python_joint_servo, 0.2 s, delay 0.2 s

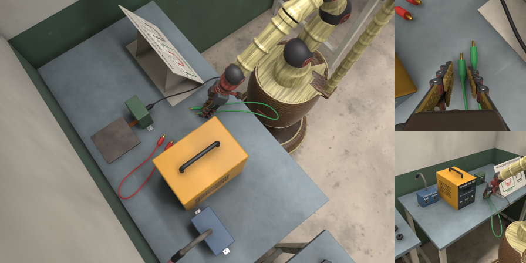R joints 17 -29 52 111 -15 21 44, 468 -159 852, 39 -21 -89, -72 -68 -15, 29. Torso joints 41. Base. Camera 883 223 2136, -23 -25 -94, -66 75 -4
arm.servo_j([0.298, -0.512, 0.906, 1.942, -0.255, 0.359, 0.765])
arm.gripper.move(0.029)
torso.move(0.041)
base.move(0.000, 0.000, 0.000)

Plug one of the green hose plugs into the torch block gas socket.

arm.servo_j([0.301, -0.505, 0.920, 1.944, -0.262, 0.332, 0.762])
arm.gripper.move(0.000)
